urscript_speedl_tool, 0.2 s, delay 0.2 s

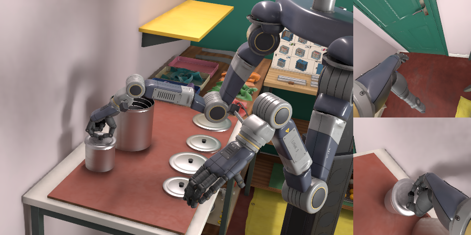R -201 791 1473, 0 100 0, -100 0 0, 4, tips 18 32 106, 19 59 108, 6 44 70, -10 40 61, -21 39 56. L 147 609 906, 0 100 0, 86 0 50, 96, tips 15 29 113, 21 -123 113, 4 -123 114, -13 -124 111, -29 -119 91. Base. Camera 910, 4 42 91, 100 -9 0

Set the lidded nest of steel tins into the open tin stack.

speedl(in_tool([-0.003, -0.001, -0.016, 0.00, 0.00, 0.00]), a=5) # right
rq_move(255) # right
set_thumb([0.000, 0.000, 0.000]) # right
set_index([0.000, 0.000, 0.000]) # right
set_middle([0.000, 0.000, 0.000]) # right
set_ring([0.000, 0.000, 0.000]) # right
set_little([-0.002, -0.005, 0.005]) # right
speedl(in_tool([0.000, 0.000, 0.000, 0.00, 0.00, 0.00]), a=5) # left
rq_move(0) # left
set_thumb([0.000, 0.000, 0.000]) # left
set_index([0.000, 0.000, 0.000]) # left
set_middle([0.000, 0.000, 0.000]) # left
set_ring([0.000, 0.000, 0.000]) # left
set_little([0.000, 0.000, 0.000]) # left
set_base([0.000, 0.000, 0.00])
